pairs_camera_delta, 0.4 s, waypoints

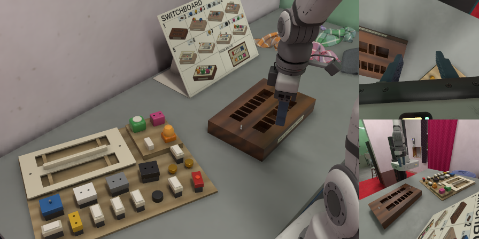R 247 -18 926, 2 78 62, -32 59 -74, 60. Base. Camera 788, -1 -78 -62

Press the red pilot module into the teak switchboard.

position x=-124 y=+82 z=+32 rotation rx=-0.2 ry=-14.2 rz=-10.6 | base forward=+0 left=+0 turn_left=+0.0
